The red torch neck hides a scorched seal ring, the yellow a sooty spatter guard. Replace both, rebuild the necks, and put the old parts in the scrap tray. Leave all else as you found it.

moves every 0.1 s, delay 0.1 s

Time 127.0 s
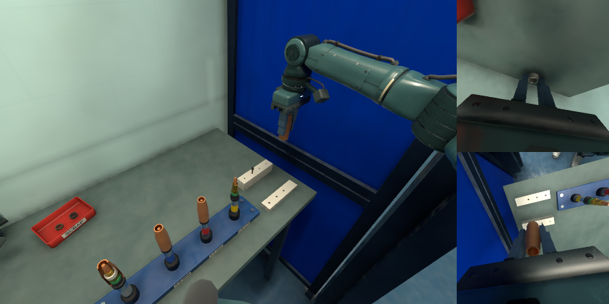C539 R542584380500600500425500434027e582536317 L324646333461588527445501416019e373554264

hold
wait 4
L500489500
L502476501500501499500
L514466501500502499500
L530463503500503500500
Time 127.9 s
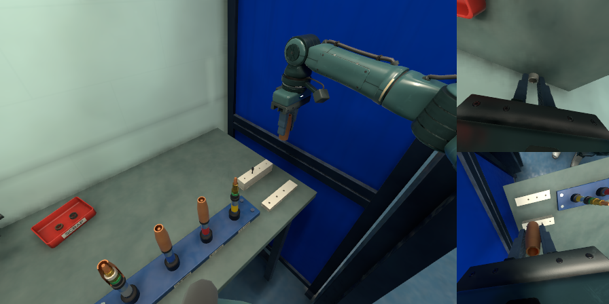C539 R542584380500600500425500434027e582536317 L326637333462588528444502417019e371548259

L543466504500504500500e491477481
L549472505500505500500e494482486
L552478505499505500500
L554480505499504500500
L554482505500504500500
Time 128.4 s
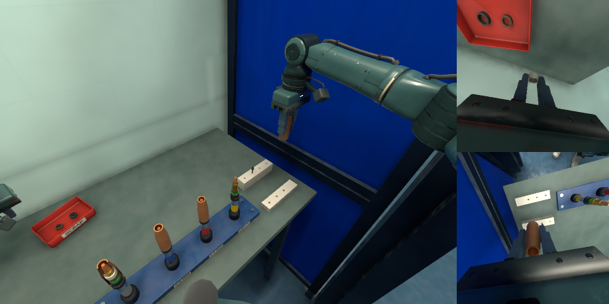C539 R542583380500600500425500434027e582536317 L349623335464588530438501422019e368540252

L554483505500505500500
L554484505500505500500
L555485505500504500500
L555486506500504500500e507493520
L556487506500505500500e508491522
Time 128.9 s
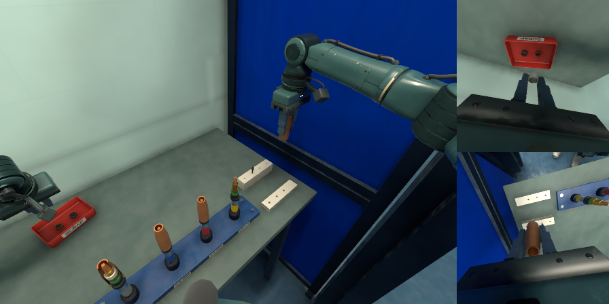C539 R542583380500600500425500434027e582536317 L379614338466588534432502427019e369537255

L556487506500505500500e511493526
L555488505500505499500e513493527
L556488505500504499500
L555488505500504500500
L555489505499505500500
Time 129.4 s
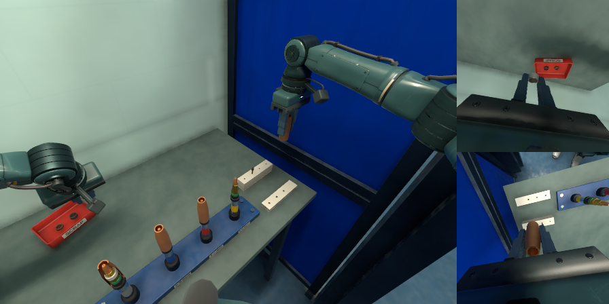C539 R542584380500600500425500434027e582537317 L412607341469588537425502433019e377533272

L556489506500505500500
L556489506500505500500
L556490505500505500500e532493533
L555490505500504500500e536492532
L555490506500504500500
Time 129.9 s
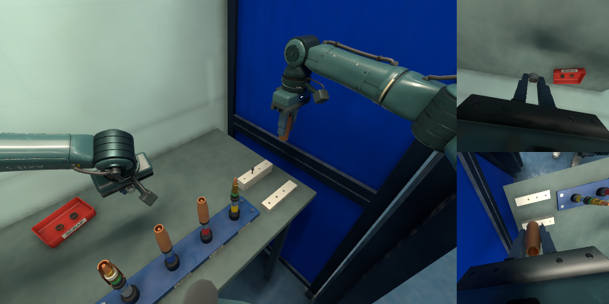C539 R542584380500600500425500434027e582537317 L442602344472588539420501440019e393530290

L556490506500505499500
L556491505500505500500
L557491505500505500500
L556492505500505500500
L556493506501505499500
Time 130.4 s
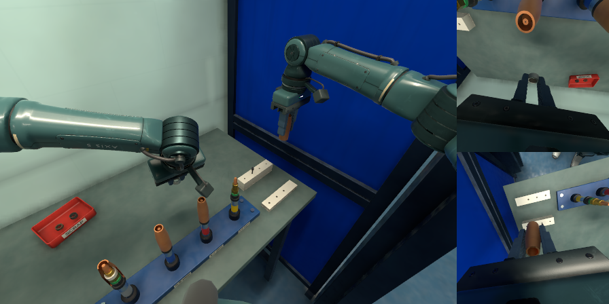C539 R542584380500600500425500434027e582536317 L472597347476588541415501447019e416529303

L557493506501505499500
L556494505500504500500
L555495505500504500500
L543499504501504500500
L530501503
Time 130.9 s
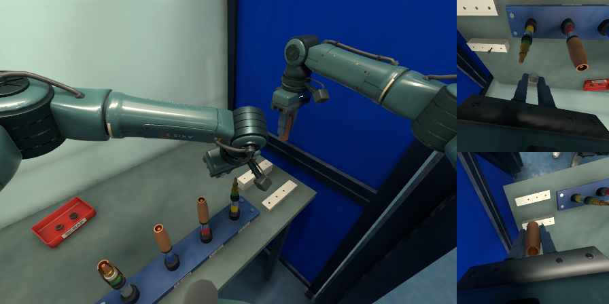C539 R542584380500600500425500434027e582536317 L499594349478588542412501453019e437530308

L514501502500502499500
L504500500
L500500500
hold
hold
hold
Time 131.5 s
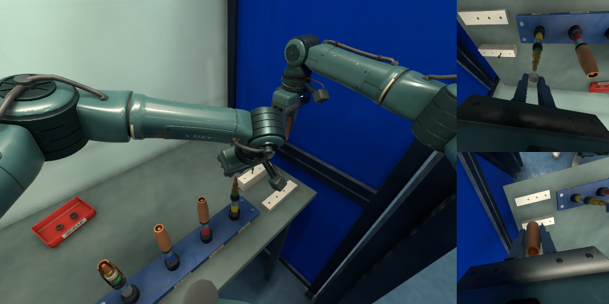C539 R542584380500600500425500434027e582536317 L504595350480588543410502455019e444531308

hold
L500508500
L500516499
L500519500
L500516500
L500515500
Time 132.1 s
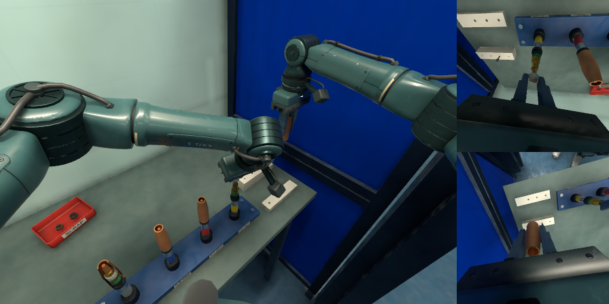C539 R542584380500600500425500434027e582536317 L504601350480588543411501455019e445534309

L500512500
L500508500
hold
hold
L500499500500499501500
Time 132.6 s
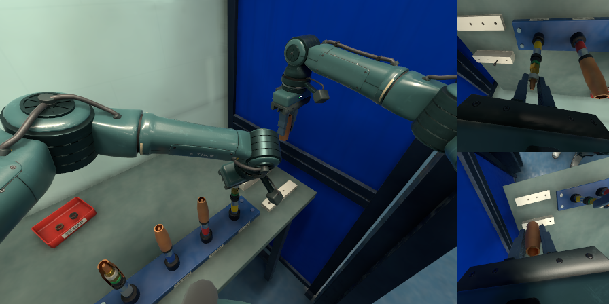C539 R542584380500600500425500434027e582536317 L505605349480588543410501455019e445536309

hold
L500499500500500500500
hold
hold
L500503500
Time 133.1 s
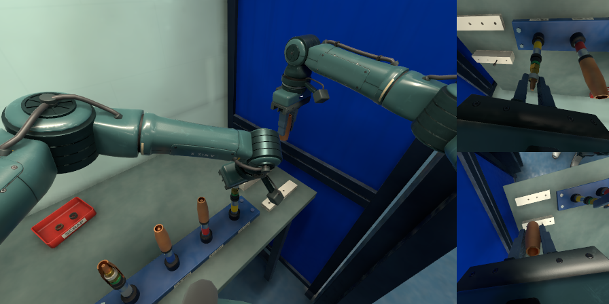C539 R542584380500600500425500434027e582536317 L505605349480588543411501455019e445536309

L500507500
L500509500
L500508500
L500505500
hold
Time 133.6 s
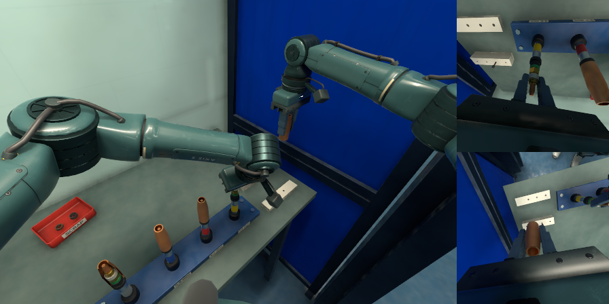C539 R542584380500600500425500434027e582536317 L505608349479588543411501455019e446538309

hold
L500501500500500500515
hold
hold
hold
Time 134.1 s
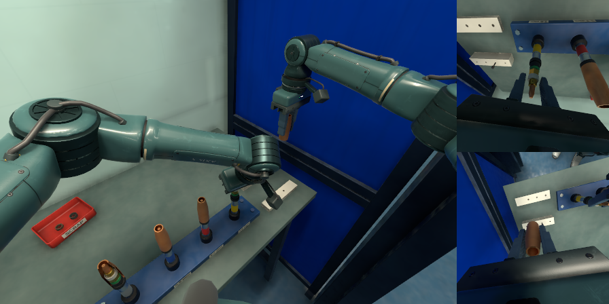C539 R542584380500600500425500434027e582536317 L505609349479588543411501455034e446538309

L500494500
L500484500
L499473501
L500465500
R493500494 L493463496497498498500
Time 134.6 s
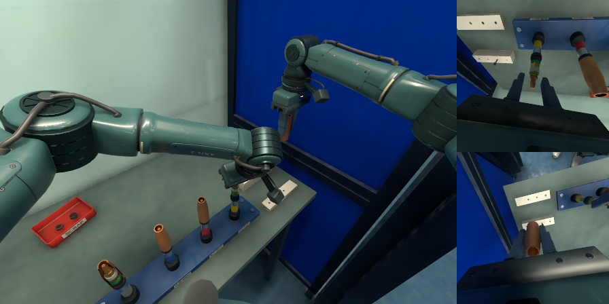C539 R542584380500600500425500434027e582536317 L504601350480588543411501455034e445532308

R482500484 L479464489493495495500
R470501474 L465470484490494493500
R462501467e501500499 L457478480488493492500
R459503464e496499502 L453485477487492492500
R458503463e493501502 L452490477488493492500
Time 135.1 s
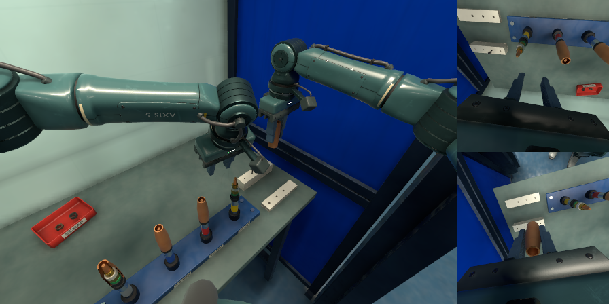C539 R528584368500600501425501434027e582537317 L489584342486595527416503446034e422526305

R458505463e488503504 L451493476488493493500
R459507464e485504505 L450496476487493493500
R465508469e486504504 L455499478488493493500
R474511477e488505503 L463505481490494494500
R486510487 L475507487493495496500
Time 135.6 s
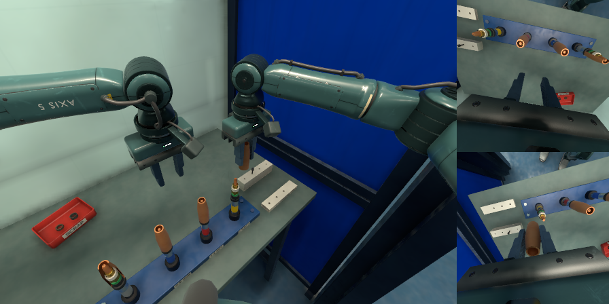C539 R509588351500600501425500434027e577539319 L466582331497600508423502437034e400529295

R495505496 L488504494
R499501499
L501500500
hold
hold
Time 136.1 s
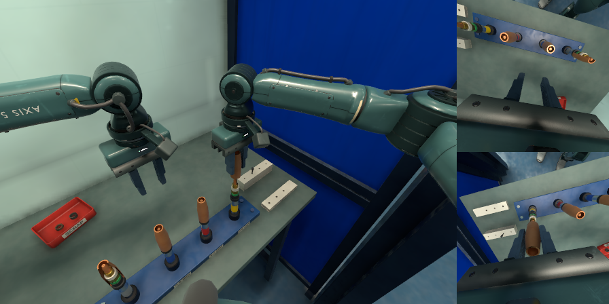C539 R505591348500600500425500434027e574540319 L460583328500600501426501433034e394531291

hold
hold
R500510501
R500521501501500499500
R500524500
R499521500
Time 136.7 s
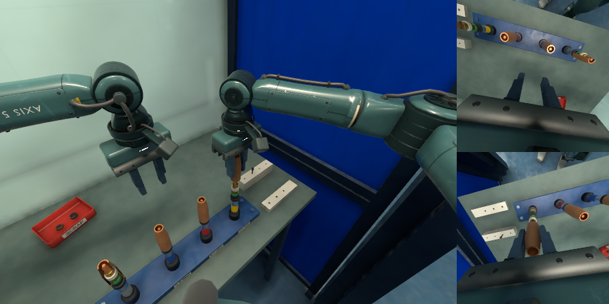C539 R505596348501600501425501434027e574543319 L460583328500600501426501433034e394531291

R500517500
R500513500
R500507500
hold
hold
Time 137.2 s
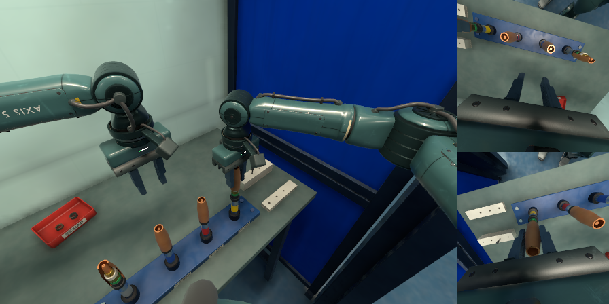C539 R505603348501600501425501434027e574546319 L460583328500600501426501433034e394531291

hold
R500507500
R500514500
R500517500
R500514500
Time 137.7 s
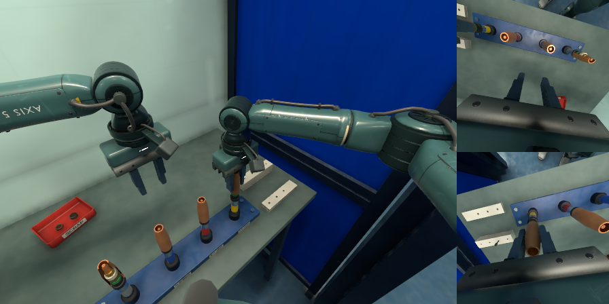C539 R505607348500600501425501434027e574548319 L460583328500600501426501433034e394531291

R501508500
R500502500
hold
R500500500
hold
R500505500
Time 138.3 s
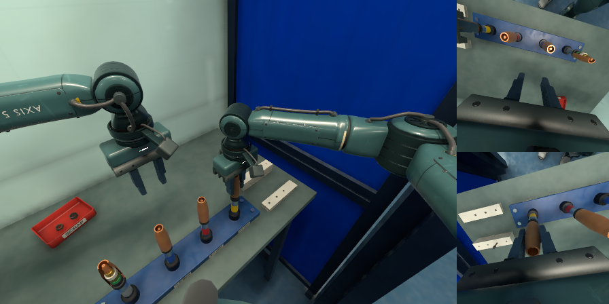C539 R505610348500600501425501434027e574550319 L460583328500600501426501433034e394531291

R500510500
R500512500
R500513500e499503500
R500514500
hold
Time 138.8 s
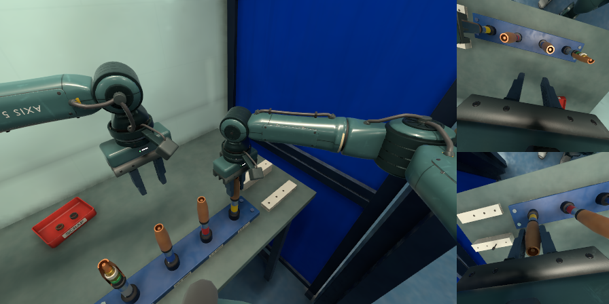C539 R505612349500600501425501434027e573550320 L460583328500600502426501433034e393531292

R500513500
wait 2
R500504500
R501497500
R500496500
hold
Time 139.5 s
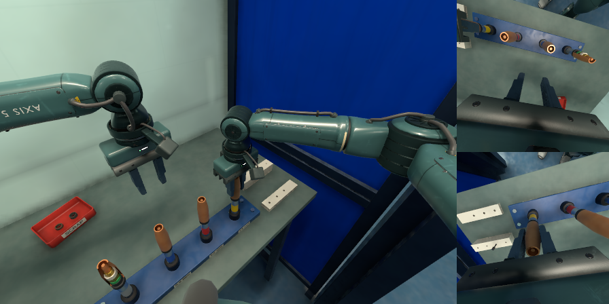C539 R505612348500600501425501434027e574550318 L460583328500600501426501433034e394530291

hold
hold
R500496500500500500529
hold
hold
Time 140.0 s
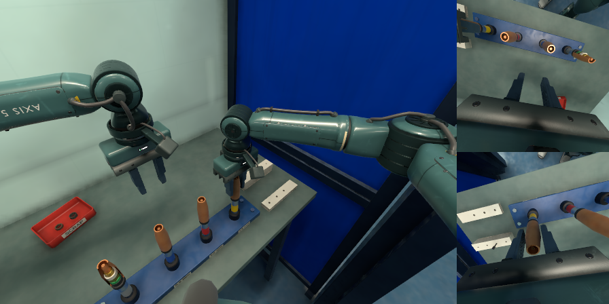C539 R505611348500600501425501434041e574549319 L460583328500600501426501433034e394530291

hold
hold
hold
R500498500
R500487500
R500474500
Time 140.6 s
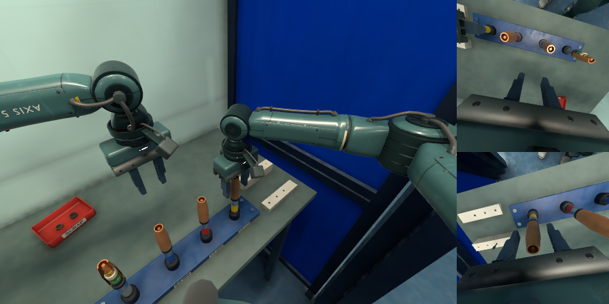C539 R505610348500600501425501434056e574548319 L460583328500600501426501433034e394530291

R501463500
R501458500
R505457499e504477501
R511458498e509477498
R518461496e516480495
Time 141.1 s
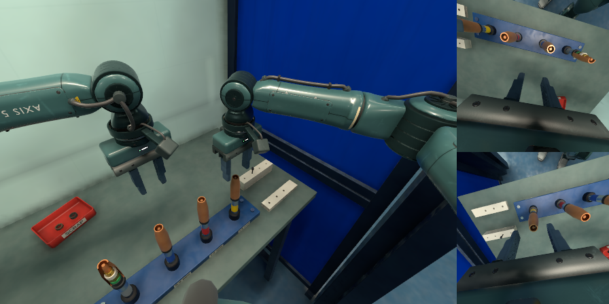C539 R506589348500600501425501434056e577538319 L460583328500600501426501433034e394530291

R522465495
R522473496
R519481496
R511491497
hold
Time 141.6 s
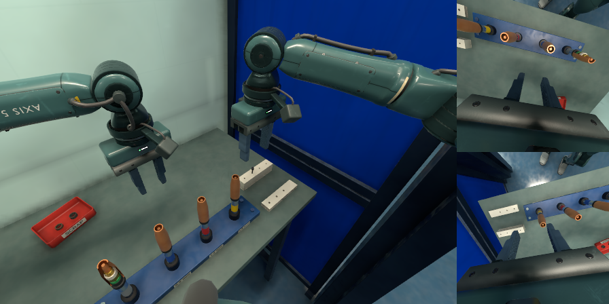C539 R517574346500600501425501434056e585532316 L460583328500600501426501433034e394530291

hold
hold
hold
hold
hold
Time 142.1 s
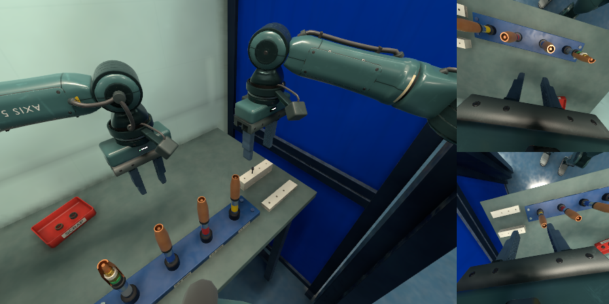C539 R517574346500600501425501434056e585532316 L460583328500600501426501433034e394530291

hold
hold
hold
hold
hold
